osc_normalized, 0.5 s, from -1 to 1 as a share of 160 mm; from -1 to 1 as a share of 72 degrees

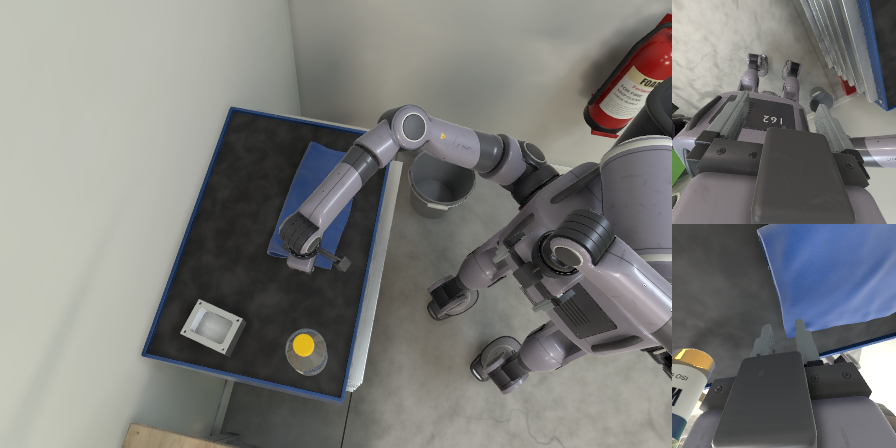R 531 -353 65, -8 -5 -100, -77 -64 9, 32. L 273 -54 293, 0 0 -100, 0 -100 0, 94. Camera 655 -55 1070, -20 -31 -93, -84 54 0

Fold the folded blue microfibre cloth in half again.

[0.051, -0.195, -0.299, -0.040, 0.049, 0.000, 0.31, 0.000, 0.000, 0.000, 0.000, 0.000, 0.000, -1.00]
